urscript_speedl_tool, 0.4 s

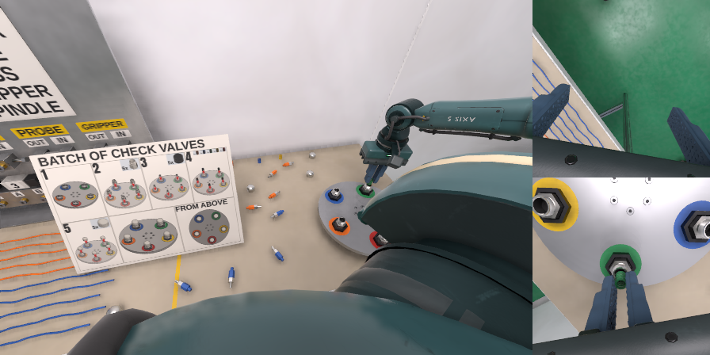R 321 435 436, 0 100 0, -100 0 6, 12. L -467 270 -149, 0 100 0, -51 0 -86, 110. Base. Head -34 45. Camera 535, 0 70 71, 100 0 0

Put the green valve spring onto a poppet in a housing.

speedl(in_tool([0.002, 0.000, 0.009, 0.00, 0.00, 0.00]), a=5) # right
rq_move(233) # right
speedl(in_tool([0.000, 0.000, 0.000, 0.00, 0.00, 0.00]), a=5) # left
rq_move(0) # left
set_base([0.000, 0.000, 0.000])
set_head([0.00, 0.00])
